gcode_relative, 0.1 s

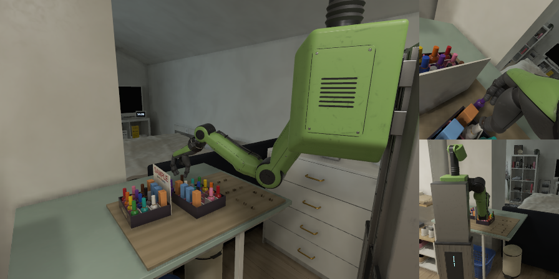R 597 -176 955, 7 -1 -100, 100 -5 7, 31, tips 15 24 124, 24 70 126, 7 70 126, -10 40 66. Base. Camera 41 558 1310, 48 -85 -22, -87 -49 0

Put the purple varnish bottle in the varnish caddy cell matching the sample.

G91 G1 X16.2 Y-3.2 Z-3.0 A0.1 B0.8 C-0.4 S31.2
